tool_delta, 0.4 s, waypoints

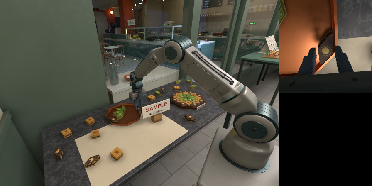R -36 508 817, 0 100 0, 83 0 56, 35. Base. Camera 1415, -3 44 90, 100 6 0

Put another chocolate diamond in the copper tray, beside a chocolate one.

R463567472500501514500
